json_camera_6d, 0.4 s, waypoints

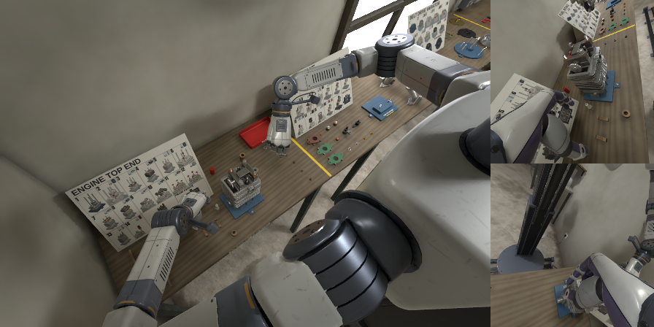R 126 -42 851, 0 54 84, -7 84 -54, 1, tips 17 35 124, 17 58 126, 7 45 63, -10 43 55, -22 42 50. L -149 172 818, 0 54 84, -22 82 -53, 81, tips 15 2 124, 24 -95 125, 6 -95 125, -10 -40 66, -21 -39 59. Base. Camera 950, 0 -54 -84
{"right": {"position": [0.126, -0.042, 0.851], "rotation": [0.997, 0.060, -0.042, -0.073, 0.839, -0.540], "gripper": 0.001, "thumb": [0.017, 0.035, 0.124], "index": [0.017, 0.058, 0.126], "middle": [0.007, 0.045, 0.063], "ring": [-0.010, 0.043, 0.055], "little": [-0.022, 0.042, 0.050]}, "left": {"position": [-0.149, 0.172, 0.818], "rotation": [0.976, 0.185, -0.118, -0.219, 0.820, -0.528], "gripper": 0.081, "thumb": [0.015, 0.002, 0.124], "index": [0.024, -0.095, 0.125], "middle": [0.006, -0.095, 0.125], "ring": [-0.010, -0.040, 0.066], "little": [-0.021, -0.039, 0.059]}, "base": [0.000, 0.000, 0.000]}

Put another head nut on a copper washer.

{"right": {"position": [0.102, -0.034, 0.831], "rotation": [0.970, -0.207, 0.126, 0.242, 0.819, -0.520], "gripper": 0.000, "thumb": [0.019, 0.048, 0.120], "index": [0.019, 0.043, 0.120], "middle": [0.007, 0.044, 0.063], "ring": [-0.010, 0.043, 0.056], "little": [-0.022, 0.042, 0.050]}, "left": {"position": [-0.149, 0.172, 0.818], "rotation": [0.976, 0.184, -0.118, -0.219, 0.821, -0.527], "gripper": 0.082, "thumb": [0.015, 0.002, 0.125], "index": [0.024, -0.095, 0.125], "middle": [0.006, -0.095, 0.125], "ring": [-0.010, -0.040, 0.065], "little": [-0.021, -0.039, 0.060]}, "base": [0.000, 0.000, 0.000]}
